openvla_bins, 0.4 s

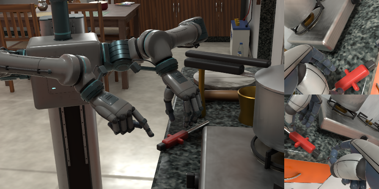R -34 105 1003, 25 87 43, 79 7 -61, 0, tips 33 78 94, 29 110 116, 5 29 74, -8 26 69, -19 29 64. L 104 69 1047, 4 93 37, -69 -24 68, 39, tips 16 -20 122, 21 -73 123, 4 -75 123, -12 -77 120, -28 -80 106. Camera 512, -4 -93 -36

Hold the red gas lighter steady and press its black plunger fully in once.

129 130 129 128 127 127 0 128 128 128 128 128 128 128 128 128 128 128 128 128 128 128 127 131 129 128 127 128 115 127 127 128 128 128 128 128 128 128 128 128 128 128 129 129
